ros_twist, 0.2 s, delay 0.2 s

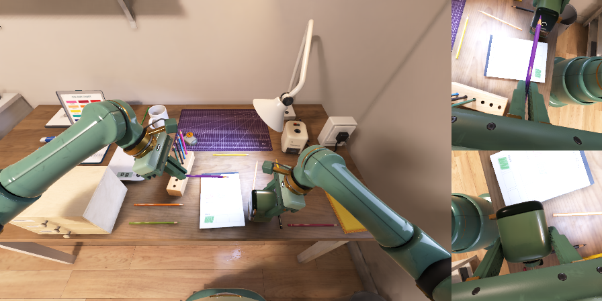R 375 -127 106, 2 37 -93, 100 -4 0, 66. L 410 120 209, -2 -50 -87, -100 3 0, 6. Base. Head 0 50. Camera 141 0 625, 64 0 -77, 0 -100 0

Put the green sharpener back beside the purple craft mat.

right_twist: {linear: {x: -0.001, y: -0.051, z: 0.002}, angular: {x: 0.00, y: 0.00, z: 0.00}}
right_gripper: {position: 0.056}
left_twist: {linear: {x: 0.000, y: 0.000, z: 0.000}, angular: {x: 0.00, y: 0.00, z: 0.00}}
left_gripper: {position: 0.000}
cmd_vel: {linear: {x: 0.000, y: 0.000}, angular: {z: 0.00}}
head: {pan: 0.00, tilt: 0.00}
